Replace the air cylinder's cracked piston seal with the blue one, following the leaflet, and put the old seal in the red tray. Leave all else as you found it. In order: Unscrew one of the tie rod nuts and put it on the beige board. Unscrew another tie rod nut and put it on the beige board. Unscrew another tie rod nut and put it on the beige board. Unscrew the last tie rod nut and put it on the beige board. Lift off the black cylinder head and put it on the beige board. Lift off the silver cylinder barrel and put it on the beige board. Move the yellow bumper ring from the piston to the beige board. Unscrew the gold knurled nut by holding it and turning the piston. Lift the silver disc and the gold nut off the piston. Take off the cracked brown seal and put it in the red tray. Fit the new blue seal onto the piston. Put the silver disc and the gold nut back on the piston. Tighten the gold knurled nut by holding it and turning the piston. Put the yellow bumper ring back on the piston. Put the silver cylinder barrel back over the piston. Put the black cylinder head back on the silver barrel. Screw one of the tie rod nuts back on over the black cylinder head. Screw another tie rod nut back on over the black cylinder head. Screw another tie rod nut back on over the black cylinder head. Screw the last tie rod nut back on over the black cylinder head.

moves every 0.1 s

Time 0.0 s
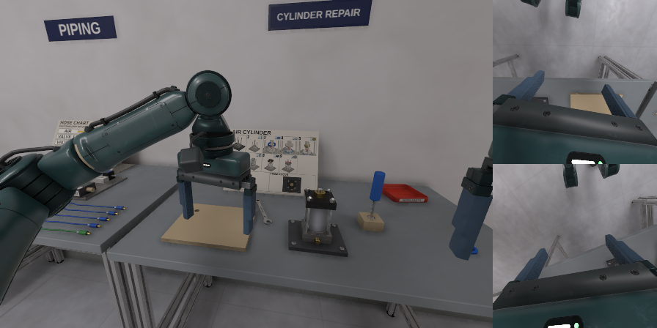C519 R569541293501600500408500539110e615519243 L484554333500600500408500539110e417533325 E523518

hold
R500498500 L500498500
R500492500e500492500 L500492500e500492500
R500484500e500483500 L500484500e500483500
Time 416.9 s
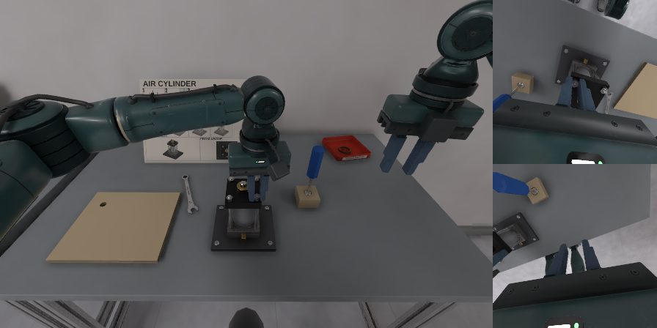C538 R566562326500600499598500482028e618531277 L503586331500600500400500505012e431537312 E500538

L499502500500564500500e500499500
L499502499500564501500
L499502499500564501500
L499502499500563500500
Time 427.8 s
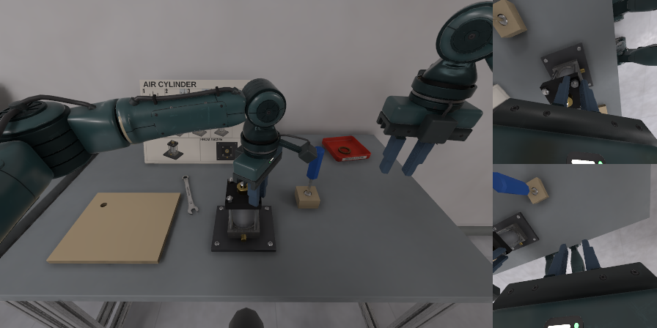C538 R566563326500600499598500482028e618531277 L503587331500600500452500412020e431537312 E500538

L500499501500488500480
hold
L500500500
hold
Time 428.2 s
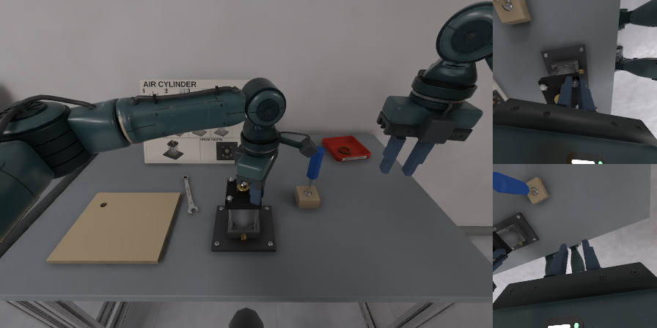C538 R566563326500600499598500482028e618531277 L503587331500600500462500408012e431537312 E500538

hold
hold
L500500500500525500500e498498499
L500501500500550500500
L500501500500562500500
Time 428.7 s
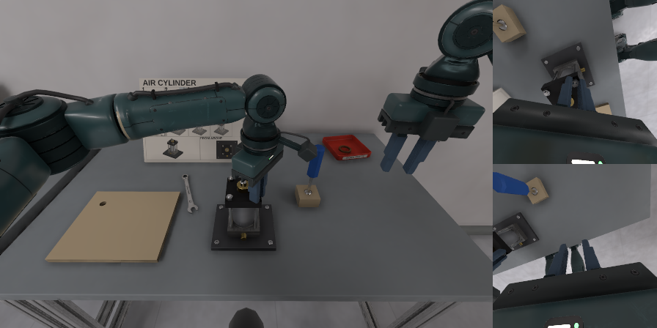C538 R566562326500600499598500482028e617531277 L503585331500600500433500426012e431535311 E500538

L500501500500562500500e499500500
L500501501500563500500
L500501501500563500500
L500501501500563500500
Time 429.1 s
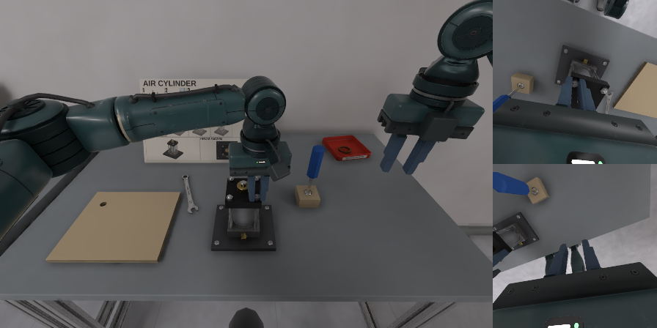C538 R566562326500600500598500482028e618531277 L503586331500600500400500506012e431537312 E500538

L500501501500563500500e499502500
L501502501500563500500
L501502501500562500500
L501502500500562500500e500502500
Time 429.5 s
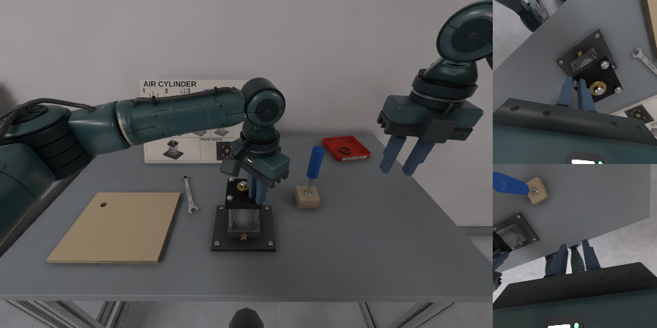C538 R566563326500600500598500482028e618531277 L503587332500600500442500582012e431538312 E500538

L501502500500563500500
L501501500500563500500
L501501500500563500500e500501500
L501501500500562500500
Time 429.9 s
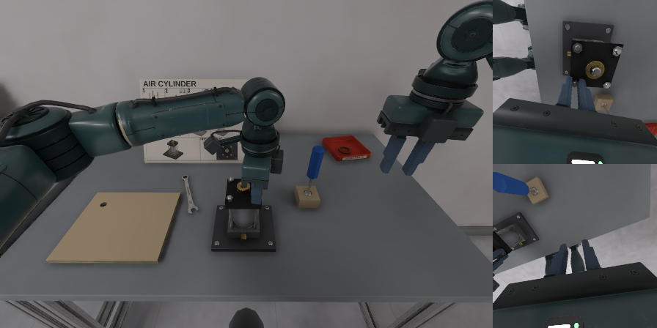C538 R566563326500600499598500482028e618531277 L503587332500600500528500596012e431539312 E500538

L501502500500563500500
L501501499500563500500e501499500
L501501499500564500500
L501501499500563500500
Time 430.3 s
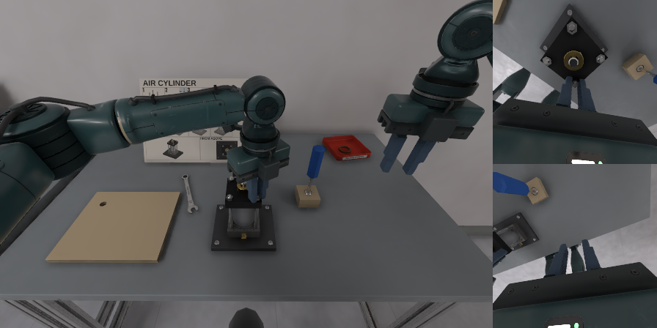C538 R566562326500600499598500482028e618531277 L503586332500600500593500538012e431538312 E500538

L501501499500563500500
L501501499500563500500e500500500
L501502499500561500500
L500502499499552500500
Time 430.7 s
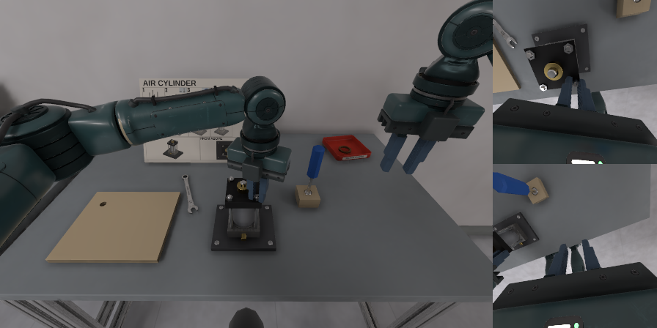C538 R566562326500600500598500482028e618531277 L503587332500600501588500452012e431539312 E500538

L500502499499541500500
L500502499500526500500
L500502499500512500514
L500502499500504500508
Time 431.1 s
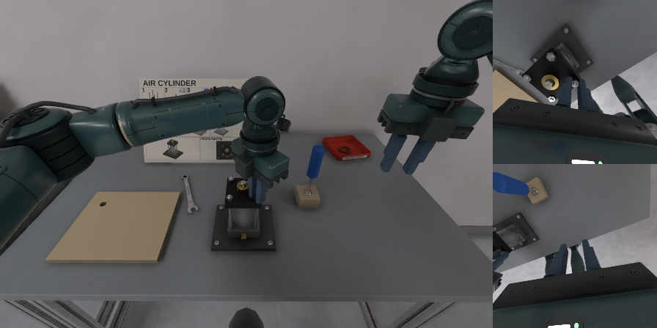C538 R566562326500600499598500482028e618531277 L503587332500600501561500421014e431539312 E500538

hold
hold
L500500500499495500500
L500500500499475500500e500498500
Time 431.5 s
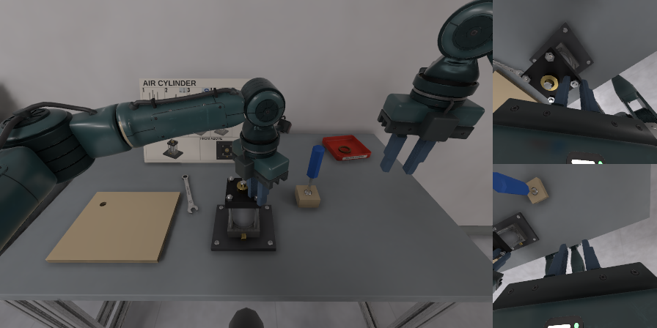C538 R566562326500600499598500482028e618531277 L503587332500600500562500422020e431540312 E500538

L500499500500452500500
L500499500501440500500
L500501500500438500500e500499500
L500501501500437500500
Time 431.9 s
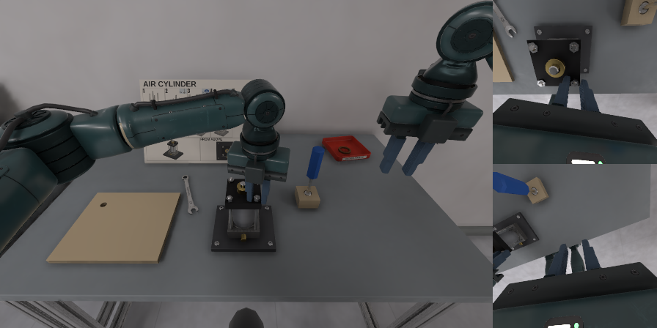C538 R566563326500600499598500482028e618531277 L503588332500600500599500486020e431540312 E500538

L500500501500437500500
L500499500500437500500e501498500
L500499499500438500500
L499499500500437500500
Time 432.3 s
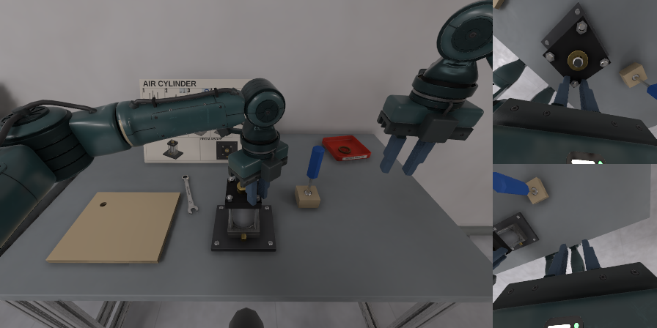C538 R566563326500600499598500482028e618531277 L503587332500600500572500569020e431539312 E500538

L499500501500438500500e500498500
L500501501500437500500
L501500500500437500500
L501500499500437500500e501497500
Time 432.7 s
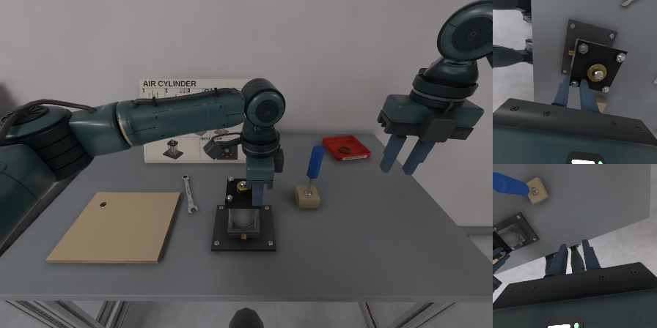C538 R566562326500600499598500482028e618531277 L503587332500600500491500600020e431539312 E500538

L500500500500437500500
L500499500500438500500
L500500499500437499500
L500500500500437500500e500499500
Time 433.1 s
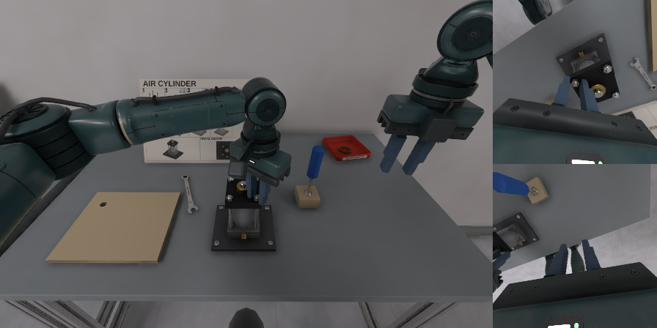C538 R566562326500600499598500482028e618531277 L503587331500600500416500555020e431538312 E500538

L499500500500437500500
L500500500500437500500e500497500
L500501500500437499500
L500500501500437500500e498496499
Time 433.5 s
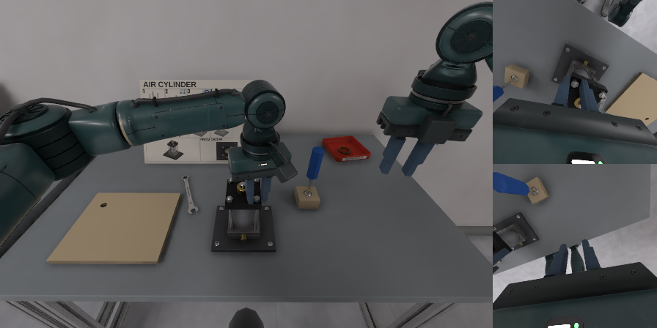C538 R566563326500600499598500482028e618531277 L503588331500600500405500468020e431538312 E500538

L499500500500439500500
L500499500500448500500
L500499500500460500500
L500500500500475500500
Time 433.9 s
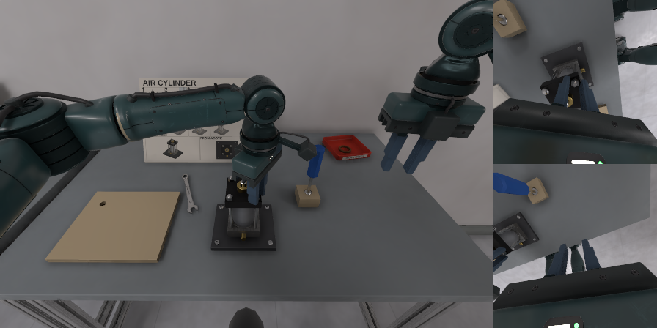C538 R566562326500600500598500482028e618531277 L503586332500600500451500413020e431536311 E500538

L500500500500487500480
hold
hold
hold
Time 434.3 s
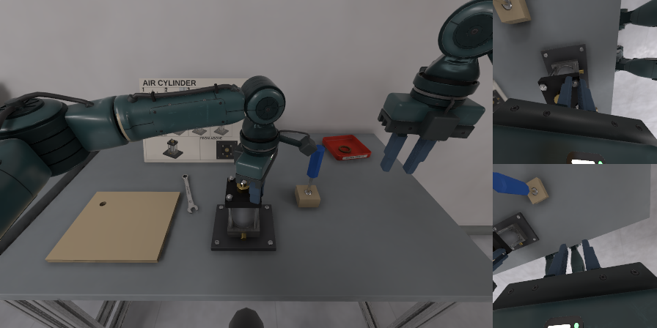C538 R566562326500600499598500482028e617531277 L503586332500600500462500408012e431536311 E500538

hold
hold
L500500500500525500500
L501501500500550500500e500500500
L501500499500562500500
